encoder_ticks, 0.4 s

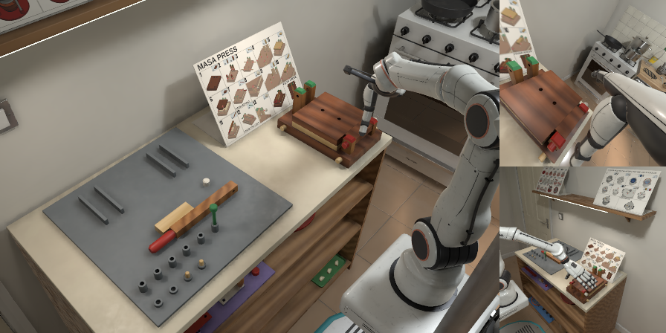R joints 33 -5 122 -39 36 52, 497 -314 159, 15 6 -99, 35 -94 -1, 136, tips 3 -24 169, 38 203 138, 6 212 150, -25 205 139, -55 176 120. Torso joints 480. Base. Camera -71 761 1070, 51 -50 -71, -70 -72 1
2418,1996,3432,1607,2462,2640,136,3,-24,169,38,203,138,6,212,150,-25,205,139,-55,176,120,480,0,0,2048

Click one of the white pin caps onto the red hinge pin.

2490,1953,3471,1831,2341,2418,136,3,-23,171,38,203,138,6,212,150,-25,205,138,-54,176,120,480,0,0,2048
